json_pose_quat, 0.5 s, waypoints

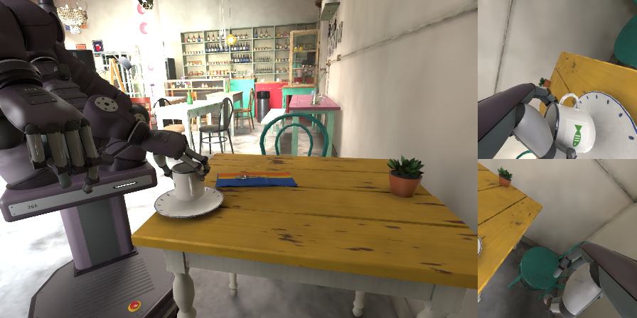R 650 -5 193, 0 0 -100, 84 54 0, 19, tips 15 17 139, 15 67 140, 6 35 80, -9 32 70, -22 32 63. L 482 234 91, -19 50 -84, -76 -62 -19, 72, tips 15 1 140, 24 -85 141, 6 -87 140, -9 -36 58, -23 -36 52. Camera 1097 19 343, -81 50 -31, 53 84 -3
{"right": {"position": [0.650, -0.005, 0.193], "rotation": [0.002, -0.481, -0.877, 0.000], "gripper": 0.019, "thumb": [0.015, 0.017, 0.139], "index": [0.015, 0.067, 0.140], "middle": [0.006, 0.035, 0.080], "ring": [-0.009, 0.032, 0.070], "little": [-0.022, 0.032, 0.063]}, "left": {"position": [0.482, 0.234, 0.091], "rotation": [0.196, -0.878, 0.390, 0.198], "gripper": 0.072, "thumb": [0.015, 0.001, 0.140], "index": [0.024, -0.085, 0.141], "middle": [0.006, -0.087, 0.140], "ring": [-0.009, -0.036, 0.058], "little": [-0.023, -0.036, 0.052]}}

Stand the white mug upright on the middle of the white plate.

{"right": {"position": [0.650, -0.004, 0.192], "rotation": [0.002, -0.481, -0.877, 0.001], "thumb": [0.015, 0.016, 0.139], "index": [0.014, 0.069, 0.140], "little": [-0.022, 0.032, 0.062]}, "left": {"position": [0.482, 0.235, 0.077], "gripper": 0.057, "thumb": [0.015, -0.020, 0.139], "index": [0.023, -0.077, 0.140], "middle": [0.006, -0.073, 0.138], "ring": [-0.009, -0.036, 0.057]}}
